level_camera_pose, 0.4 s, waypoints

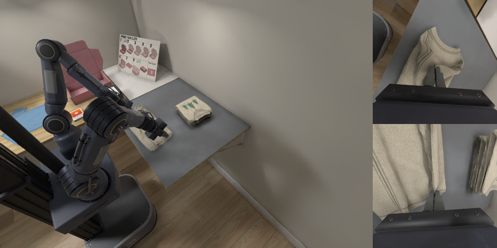R -172 758 642, 37 88 30, 70 -47 54, 3. L -393 748 810, 18 90 39, 37 -43 82, 3. Base. Camera 1582, -5 73 69, 100 7 0
R457689410537588530570453554003 L402687452518590539537457582003 B500500500

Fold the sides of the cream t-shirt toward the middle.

R457690410538587530569451553005 L402687452518589541536455582000 B500501500
